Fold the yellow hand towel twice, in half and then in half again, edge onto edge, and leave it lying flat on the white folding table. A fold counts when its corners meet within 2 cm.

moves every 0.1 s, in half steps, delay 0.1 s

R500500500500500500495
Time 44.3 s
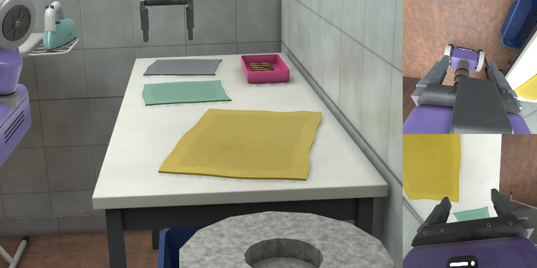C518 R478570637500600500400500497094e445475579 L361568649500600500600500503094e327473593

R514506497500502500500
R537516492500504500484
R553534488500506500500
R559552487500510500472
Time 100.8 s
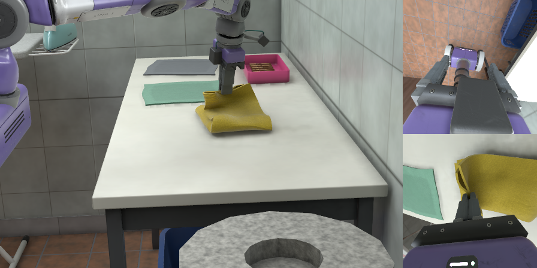C518 R511608661491597522537524410005e477534586 L361568649500600500600500503094e327473594

R498522507
R499530504
R501526504
R500516502
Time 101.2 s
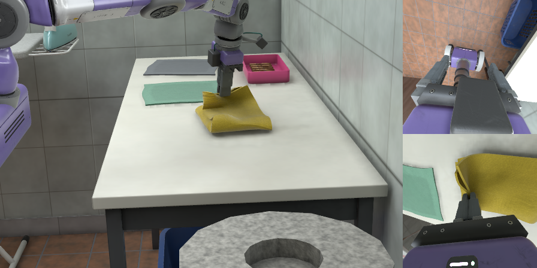C518 R510612662491597522537524410005e476537588 L361568649500600500600500503094e327473594

R500506500
hold
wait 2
R500502500500500500531
hold
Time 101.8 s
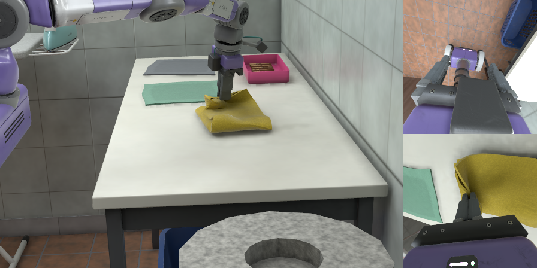C518 R510613662491597523537524410005e476538588 L361568649500600500600500503094e327473594

hold
hold
hold
hold
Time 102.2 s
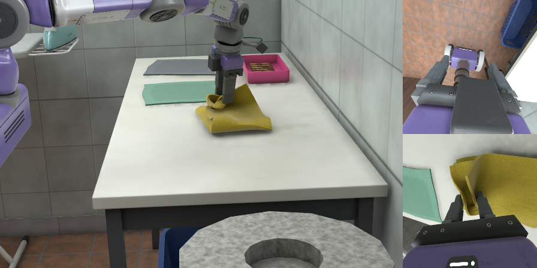C518 R510613662491597523537524410036e476538588 L361568649500600500600500503094e327473594

R499498502500500500522
R498492507
R499482511500500500528
R500468508
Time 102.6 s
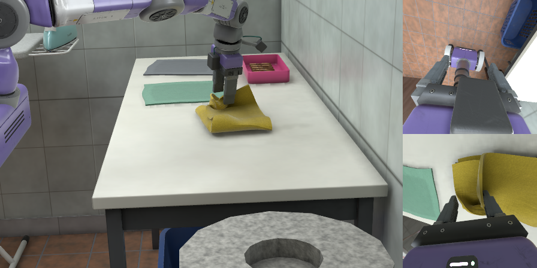C518 R510612663491597523537524410072e476537589 L361568649500600500600500503094e327473594

R499454504500500500515e501482498
R498438499
R497428488500500500507
R493424479
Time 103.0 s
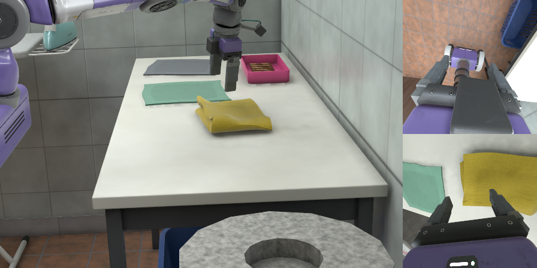C518 R510599663491597523537524410094e476530586 L361568649500600500600500503094e327473593

R489430474
R491442471
R494456475
R496478485
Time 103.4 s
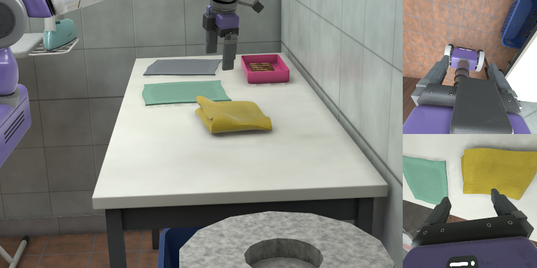C518 R508585657491597523537524410094e477518578 L361568649500600500600500503094e327473593

R497494497
hold
hold
R486518510494506500479
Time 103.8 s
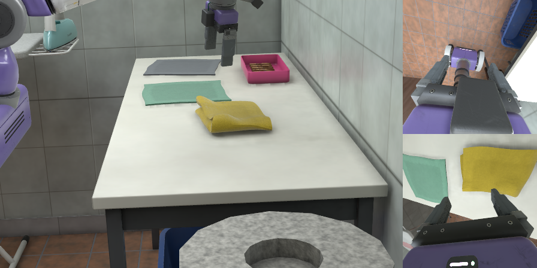C518 R507585656491597523537524410094e477518578 L361568649500600500600500503094e327473593

R470538520487510497460
R465558525482516494460
R468570521478520493460
R474574513478520493460e483542554
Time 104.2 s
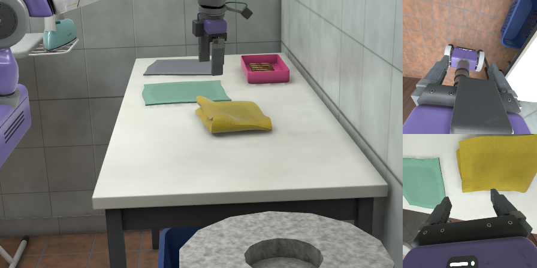C518 R501596661496599510527511404077e474522587 L361568649500600500600500503094e327473593

R480572509480516493460
R489562507486510495461
R495548503495506497500
R496534499
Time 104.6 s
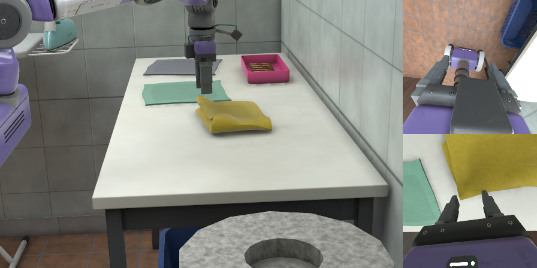C518 R498610662500600500518500402040e471530595 L361568649500600500600500503094e327473593

R494522500500500500500
R496514499
R494512500
R491512498
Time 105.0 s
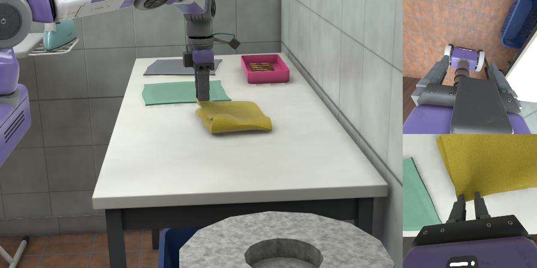C518 R496614662500600500518500402024e471532595 L361568649500600500600500503094e327473594

R489510497
R487508497
R487506499
R489504499
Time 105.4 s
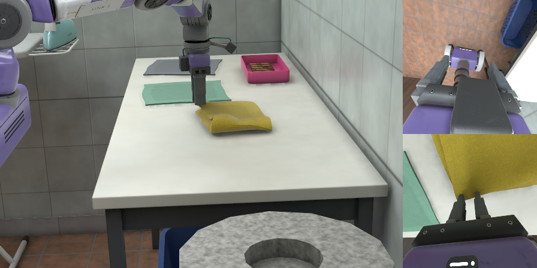C518 R493616662500600500518500402024e472531595 L361568649500600500600500503094e327473594

R491502498
hold
hold
hold
R500482500
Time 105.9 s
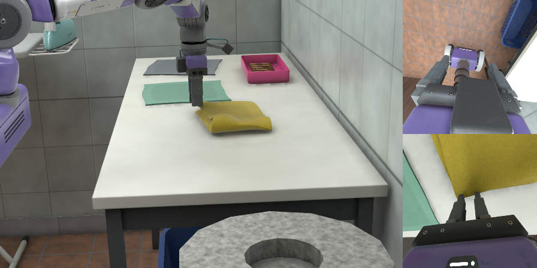C518 R492616661500600500518500402024e472531595 L361568649500600500600500503094e327473594

R502466501500500498519
R514462507496500491500
R526470514492500484536
R540482521488500478500
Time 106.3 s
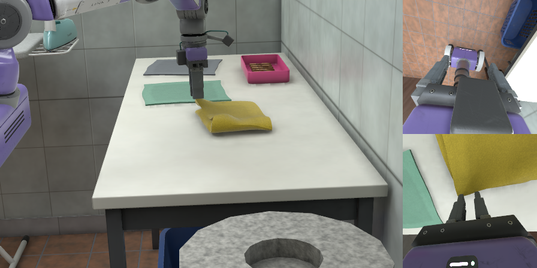C518 R495610663505600498518497402024e470527597 L361568649500600500600500503094e327473594

R545492521488500476500
R540500521491500482500
R534506518495500487500
R519508510
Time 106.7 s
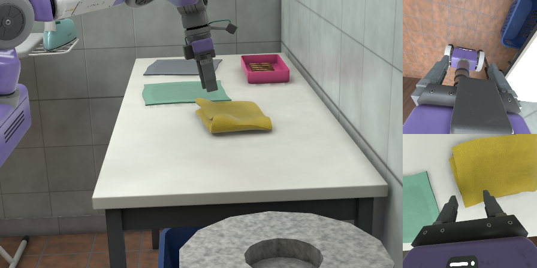C518 R504608667519598490517487402060e462534607 L361568649500600500600500503094e327473593

hold
hold
hold
R499512496
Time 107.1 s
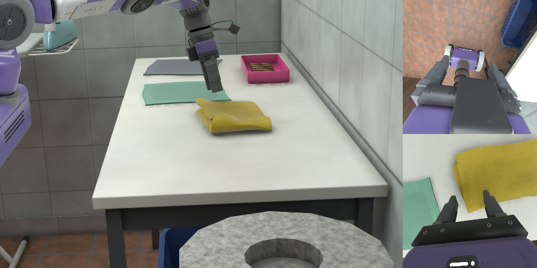C518 R505609668521597490517486402060e462535608 L361568649500600500600500503094e327473593

R496526493
R496530493
R499528494
R499522494
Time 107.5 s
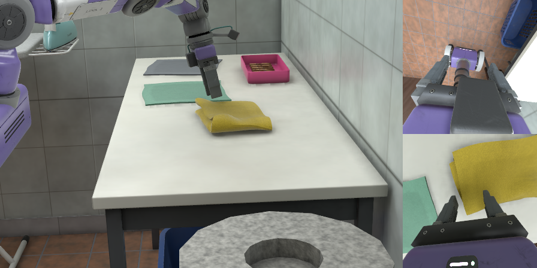C518 R504614667521597490517486402060e463537607 L361568649500600500600500503094e327473594

R500516494
R502508493
R502504493
R502500491
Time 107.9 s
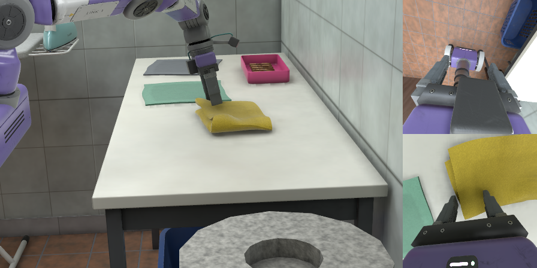C518 R505617665521597490517486402060e464537605 L361568649500600500600500503094e327473594

R501498489e513496486
R501490489
R501486489
R501482489
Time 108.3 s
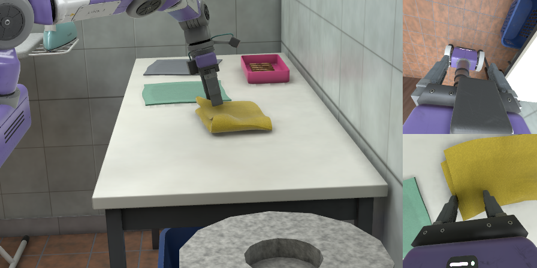C518 R505616663521597490517486402060e466534602 L361568649500600500600500503094e327473593

R503482489500500500490
R502488491
R501494496500500500478
R499502502
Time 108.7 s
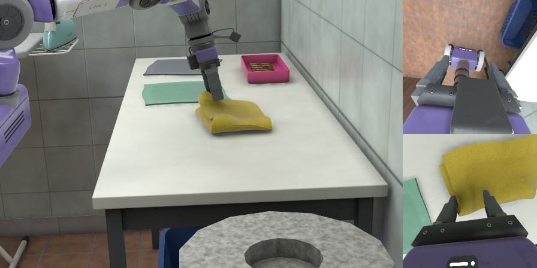C518 R505613661521597490517486402048e468531600 L361568649500600500600500503094e327473593

R498506507500500500485
R499510511
R499512513500500500489
R498512515
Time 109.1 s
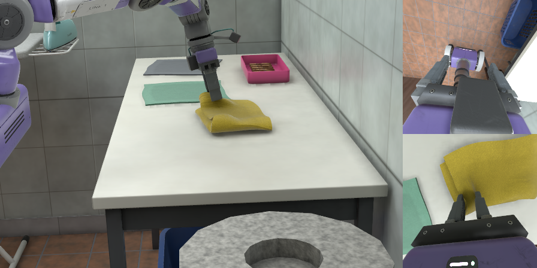C518 R505614663521597490517486402020e466534603 L361568649500600500600500503094e327473593

R497510513
hold
R499502502
R500500500500500500492
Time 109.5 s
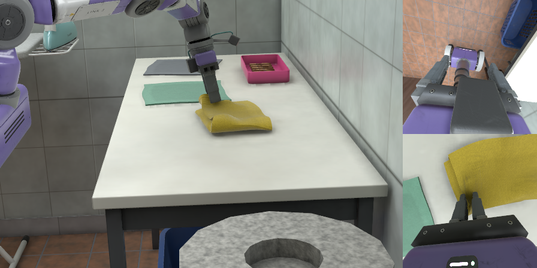C518 R505616665521597490517486402015e465536605 L361568649500600500600500503094e327473593

R500500500500500500492
R500500500500500500495
hold
hold
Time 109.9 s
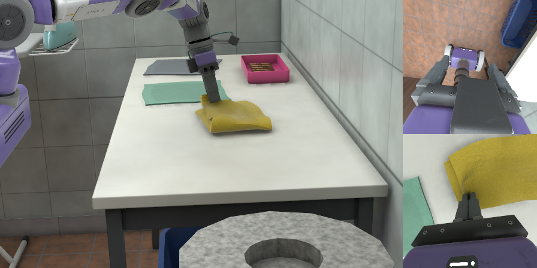C518 R505616665521597490517486402004e465536605 L361568649500600500600500503094e327473593

hold
hold
hold
R494494501
R488488501
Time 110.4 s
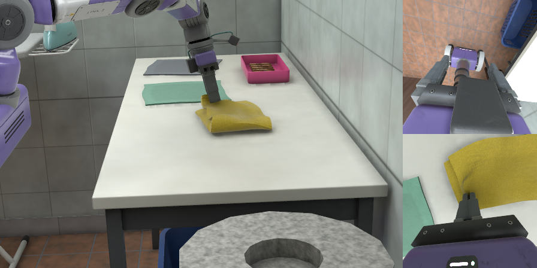C518 R504616665521597490517486402003e465536604 L361568649500600500600500503094e327473593

R484494500
R484504500
hold
hold
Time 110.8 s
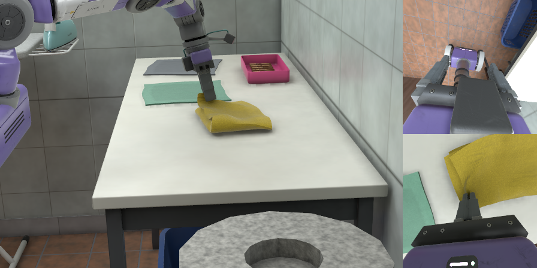C518 R501615665521597490517486402003e465534604 L361568649500600500600500503094e327473593

hold
R498500500500500500514
hold
R500500500
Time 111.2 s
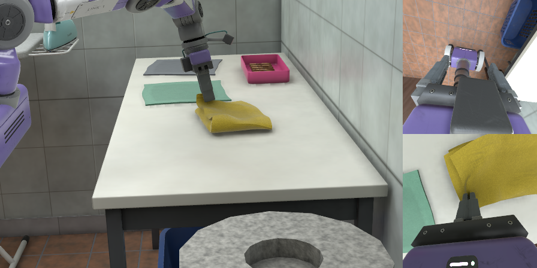C518 R501615665521597490517486402003e465534604 L361568649500600500600500503094e327473593

hold
hold
hold
R500496502500500500520
R500490506
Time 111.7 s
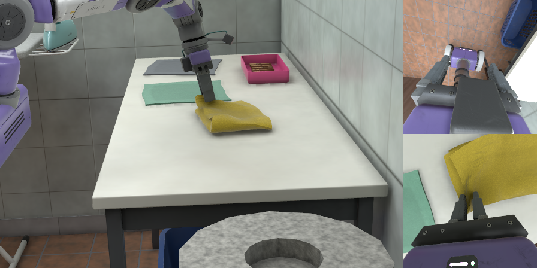C518 R501615665521597490517486402024e465534604 L361568649500600500600500503094e327473593

R498478507500500500528
R499464502
R497450497500500500520
R496440491
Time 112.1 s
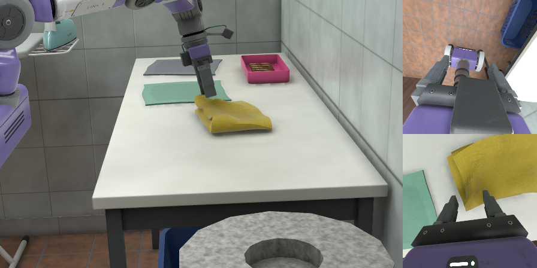C518 R501609666521597490517486402066e465529603 L361568649500600500600500503094e327473593

R491434480500500500521
R483430467e516436459
R477432460498500500509
R477442458
